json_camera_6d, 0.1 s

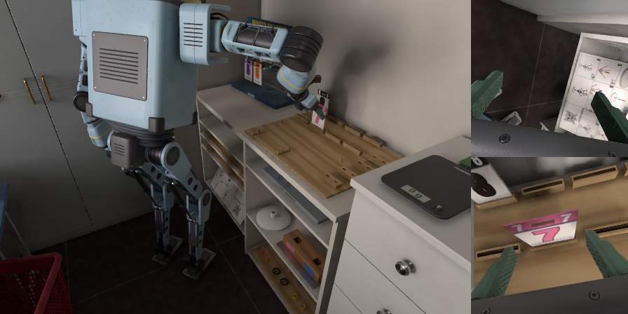R 327 -185 1292, 58 46 67, 49 46 -74, 85. L -508 73 1732, 47 45 76, 71 -71 -2, 110. Base. Camera 1435, -3 -84 -55
{"right": {"position": [0.327, -0.185, 1.292], "rotation": [0.649, -0.759, -0.048, 0.488, 0.464, -0.739], "gripper": 0.085}, "left": {"position": [-0.508, 0.073, 1.732], "rotation": [-0.526, -0.547, 0.651, 0.708, -0.705, -0.021], "gripper": 0.110}, "base": [0.000, 0.000, 0.000]}

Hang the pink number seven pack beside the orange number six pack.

{"right": {"position": [0.333, -0.178, 1.299], "rotation": [0.645, -0.762, -0.058, 0.489, 0.469, -0.736], "gripper": 0.085}, "left": {"position": [-0.508, 0.073, 1.732], "rotation": [-0.526, -0.547, 0.651, 0.709, -0.705, -0.021], "gripper": 0.110}, "base": [0.000, 0.000, 0.000]}
